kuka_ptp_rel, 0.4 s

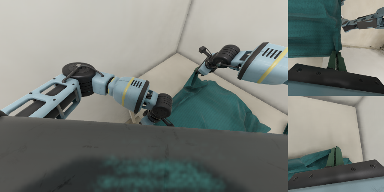R joints 108 50 -105 91 -115 49 -3, 634 -304 941, 54 6 -84, 70 -57 42, 2. L joints 93 4 -104 105 84 -94 -30, 277 5 850, -15 29 -95, -68 66 31, 5. Torso joints 467. Base. Camera 143 4 1371, 53 4 -85, 7 -100 0

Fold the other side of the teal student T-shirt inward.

R: PTP_REL {A1 -3.15, A2 -3.41, A3 1.86, A4 -6.22, A5 3.98, A6 -5.91, A7 -3.82}
R: GRIP(0.0)
L: PTP_REL {A1 -0.16, A2 1.76, A3 -0.16, A4 1.19, A5 -1.68, A6 1.54, A7 -0.36}
L: GRIP(6.7)
